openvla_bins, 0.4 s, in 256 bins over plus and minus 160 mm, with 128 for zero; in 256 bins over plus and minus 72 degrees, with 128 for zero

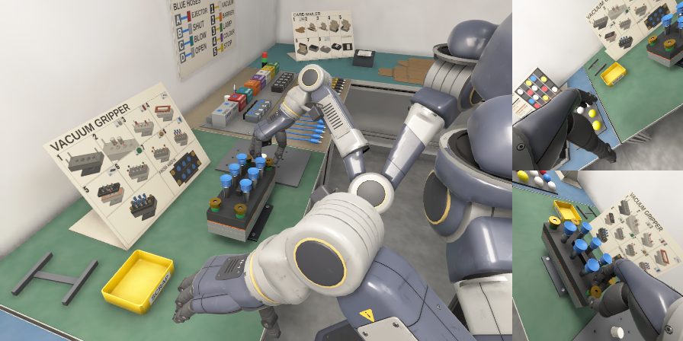R 33 -28 866, -1 82 57, -98 10 -15, 18, tips 17 30 124, 24 62 125, 6 63 125, -10 40 60, -21 40 54. L -31 195 438, 0 82 58, 92 23 -32, 96, tips 15 12 123, 21 -106 124, 4 -106 125, -13 -107 122, -28 -104 102. Base. Camera 1411, 0 -82 -57

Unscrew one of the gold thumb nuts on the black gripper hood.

128 128 128 128 128 128 52 129 111 133 129 137 131 128 135 131 128 128 129 128 128 128 128 128 128 128 128 128 255 128 128 128 128 128 128 128 128 128 128 128 128 128 128 128 128 128 128
